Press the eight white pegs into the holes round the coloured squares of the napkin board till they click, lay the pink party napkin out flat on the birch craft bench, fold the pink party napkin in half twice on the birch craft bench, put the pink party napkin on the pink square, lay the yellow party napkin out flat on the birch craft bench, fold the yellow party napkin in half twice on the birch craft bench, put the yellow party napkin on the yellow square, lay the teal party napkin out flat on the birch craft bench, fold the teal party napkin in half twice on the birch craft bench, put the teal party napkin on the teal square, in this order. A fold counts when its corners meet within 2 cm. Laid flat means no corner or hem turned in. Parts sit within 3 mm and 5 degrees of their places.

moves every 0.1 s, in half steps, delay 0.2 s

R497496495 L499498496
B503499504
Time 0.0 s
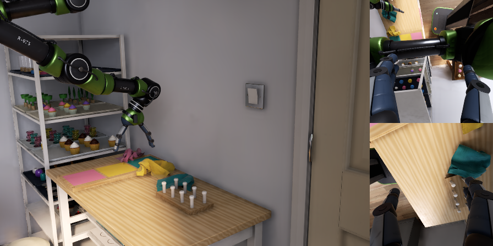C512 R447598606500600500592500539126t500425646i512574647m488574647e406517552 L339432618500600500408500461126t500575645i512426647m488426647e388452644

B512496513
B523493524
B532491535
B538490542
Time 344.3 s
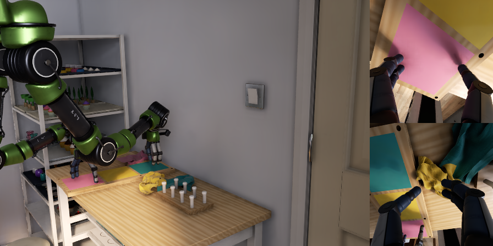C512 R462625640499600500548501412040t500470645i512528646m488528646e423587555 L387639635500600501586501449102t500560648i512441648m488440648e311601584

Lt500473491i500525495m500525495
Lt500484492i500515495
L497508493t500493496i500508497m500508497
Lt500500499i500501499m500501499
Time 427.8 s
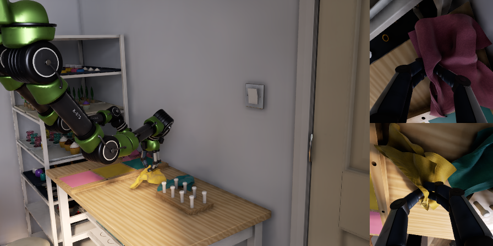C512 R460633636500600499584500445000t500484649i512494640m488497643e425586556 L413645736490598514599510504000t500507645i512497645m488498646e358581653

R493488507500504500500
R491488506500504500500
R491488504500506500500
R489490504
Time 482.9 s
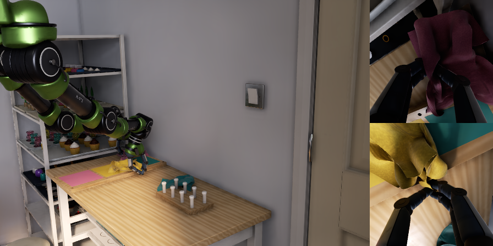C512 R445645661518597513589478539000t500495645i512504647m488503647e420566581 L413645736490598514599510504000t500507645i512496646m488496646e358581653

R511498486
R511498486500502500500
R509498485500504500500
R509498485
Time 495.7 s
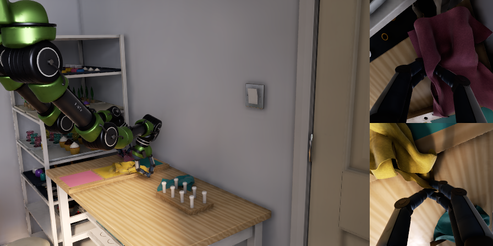C512 R454644650517597516592478533000t500497644i512504647m488498645e422578569 L414645735490599513599510503000t500507645i512497646m488497646e358581652

R508506481
hold
R508504481
hold
hold
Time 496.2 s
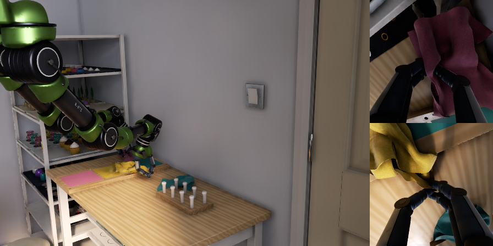C512 R455644649517597516592478533000t500497644i512504647m488498645e422578569 L414645734490599513599510503000t500507645i512497646m488497646e358581652

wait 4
R506506481
hold
R506506479
hold
R509504477
hold
hold
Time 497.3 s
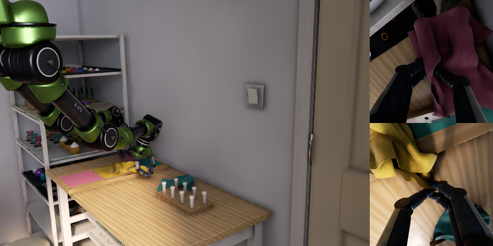C512 R455644649517597516592478533000t500497644i512504647m488498645e422578569 L414645734490599513599510503000t500507645i512497646m488497646e358581652

hold
hold
hold
hold
hold
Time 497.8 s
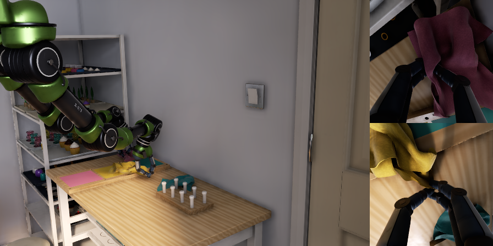C512 R455644649517597516592478533000t500497644i512504647m488498645e422579568 L414645734490599513599510503000t500507645i512497646m488497646e358581652

R508506479
hold
R509506477
R509504477
R509506475
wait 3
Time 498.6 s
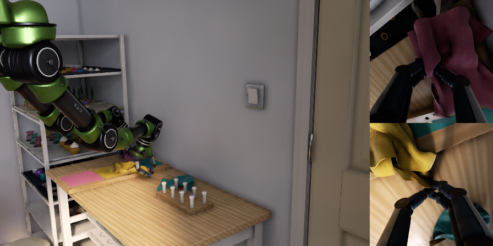C512 R455644648517597516592478533000t500497644i512504647m488498645e422579568 L414645734490599513599510503000t500507645i512497646m488497646e358581652

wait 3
R509506477
hold
R511506476
hold
R509506475
R509506475
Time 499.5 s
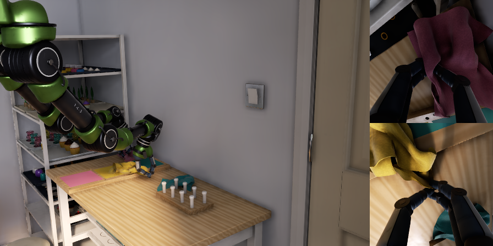C512 R455644648517597517592478533000t500497644i512504647m488498645e422579567 L414645734490599513599510503000t500507645i512497646m488497646e358581652

R509506475
R509506475
hold
hold
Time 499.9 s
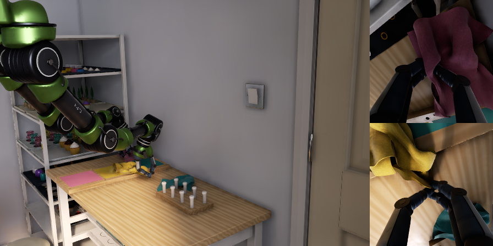C512 R456644648517597517592478534000t500497644i512504647m488498645e422580567 L414645734490599513599510503000t500507645i512497646m488497646e358581652

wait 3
R509508475
hold
R509508473
R511508474
hold
R512508472
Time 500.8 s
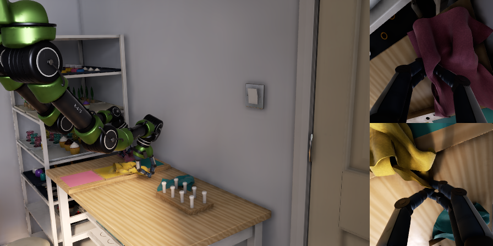C512 R456644647517597517592478534000t500497644i512504647m488498645e422580567 L414645734490599513599510503000t500507645i512497646m488497646e358581652

hold
hold
hold
hold
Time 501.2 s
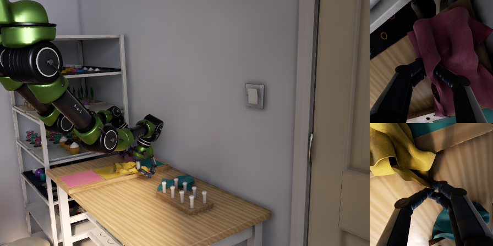C512 R456644647517597517592478534000t500497644i512504647m488498645e422580567 L414645734490599513599510503000t500507645i512497646m488497646e358581652

hold
hold
hold
R509506473
hold
R512506472
R512508472
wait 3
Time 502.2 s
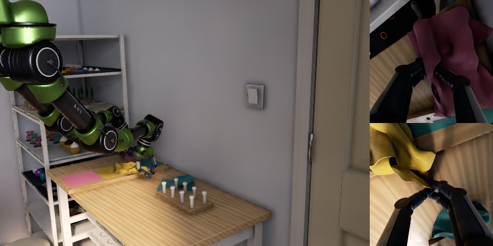C512 R456643646517597517592478534000t500497644i512504647m488498645e422580566 L415645733490599513599510503000t500507645i512497646m488497646e358582652

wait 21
R505508483
R502506492
R498506500
R495504505
R492504509
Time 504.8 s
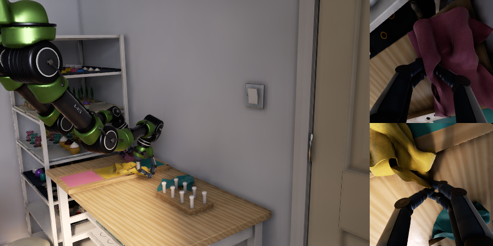C512 R456644647517597517592478533000t500497644i512504647m488498645e422580567 L415645733490599513599510503000t500507645i512497646m488497646e358582652

R492502511
R491502513
R491500513
R493498507
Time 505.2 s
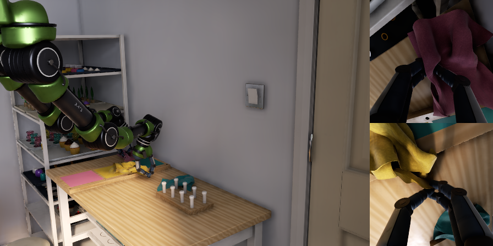C512 R455644649517597515592479533000t500498644i512504647m488498645e422577570 L414645735490599513599510503000t500507645i512497646m488497646e358581652

hold
hold
hold
hold
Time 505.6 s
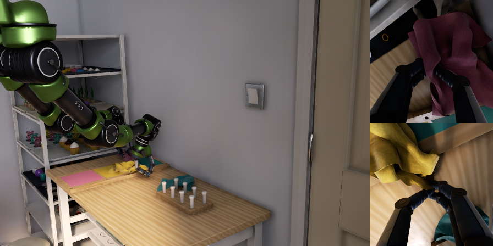C512 R454644651518597514592479533000t500498644i512504647m488498645e422576572 L414645735490598514599510504000t500507645i512497646m488497646e358581652

R501500496
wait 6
L503492482496504499500
L509486465495508497500
L511486465495508497500
hold
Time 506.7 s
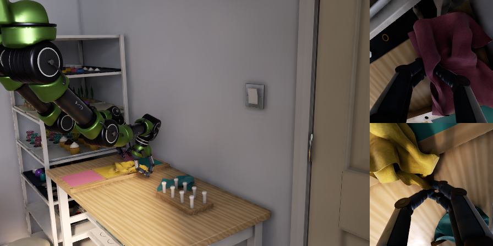C512 R454644652518597514592479533000t500498644i512504647m488498644e422576572 L414645735490599514599510503000t500507645i512497646m488497646e358581652

Lt500470480i500522487m500523486
Lt500475485i500518490m500519489
Lt500480490i500513494m500514493
Lt500483492i500510495m500511494
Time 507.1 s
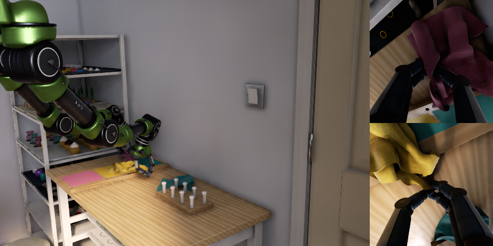C512 R454644652518597514592479533000t500498644i512504647m488498644e422576572 L415644731492599512600508500000t500507645i512497646m488497646e357583650

hold
Li500511495m500512494
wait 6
Lt500490495i500506497m500506497
Lt500511500i500485501m500486501
Lt500529501i500471502m500465501
Lt500536501i500465501
Lt500532500i500469500m500469500
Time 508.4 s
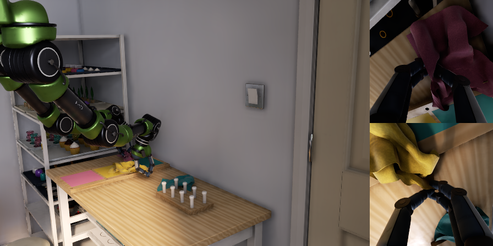C512 R454644652518597514592479533000t500498644i512504647m488498644e422576572 L415644731492599511600508499000t500507645i512494646m488495646e357583650

Lt500518499m500483499
hold
Li500496499m500496499
hold
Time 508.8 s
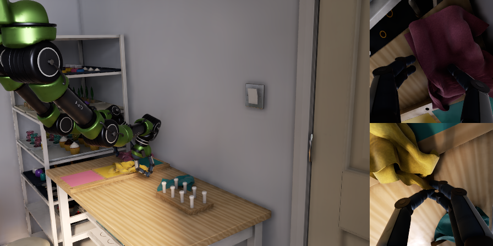C512 R454644652518597514592479533000t500498644i512504647m488498644e422576572 L415644731492599511600508499068t500544646i512458647m488458648e357583650

hold
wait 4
L499484496498502500500
L502466492496504497500
L505442487493510493500
